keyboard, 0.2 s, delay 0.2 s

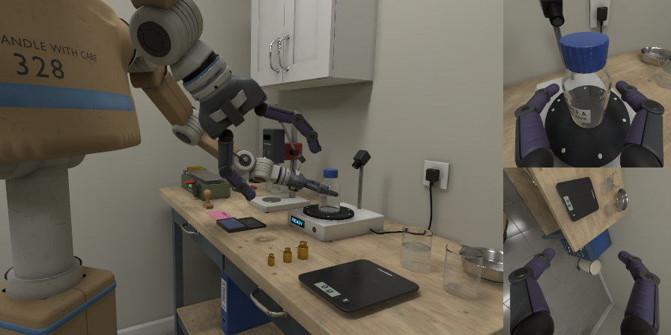R 42 74 490, 60 74 31, 79 -61 -6, 99, tips 0 -58 146, 0 57 147. L 262 243 1124, 96 29 5, 5 0 -100, 88, tips 0 53 146, 0 -52 146. Camera 380, 0 15 99, 100 -1 0

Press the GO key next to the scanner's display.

R> a1 L> a32 s18 q1 j2 x25 thumb 0 -3 0 index 0 5 0
